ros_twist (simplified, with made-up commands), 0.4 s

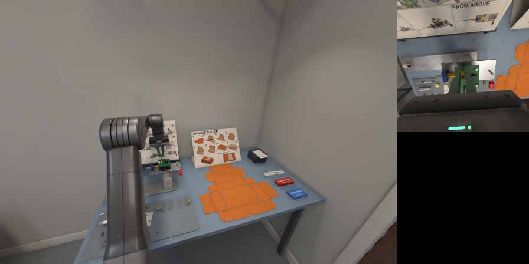R 602 -322 244, 0 0 -100, -41 -91 0, 11. Camera -96 -60 707, 71 -58 -40, -63 -78 0

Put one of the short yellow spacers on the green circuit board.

twist: {linear: {x: 0.000, y: 0.000, z: -0.042}, angular: {x: 0.00, y: 0.00, z: 0.00}}
gripper: {position: 0.000}
